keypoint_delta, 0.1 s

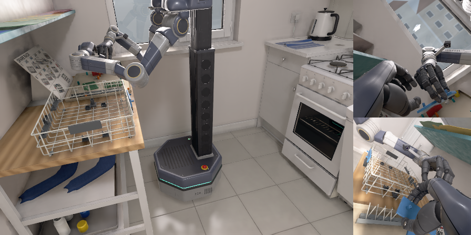R -438 331 1297, -5 89 -45, -15 -45 -88, 35, tips 16 22 124, 23 71 125, 7 72 125, -10 43 56, -22 42 51. L -477 275 1237, -6 57 82, 4 82 -57, 21, tips 15 -29 124, 21 -65 125, 4 -65 125, -12 -65 121, -28 -67 109. Base. Camera 1328, -3 50 87, 100 6 0

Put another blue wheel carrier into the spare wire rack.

R505496513494485464507491493t500518496i499492498m500491497r500500500l501500500 L499506509500504497499497502t500500500i500501500m500500501r500500500l500499500 B500500500
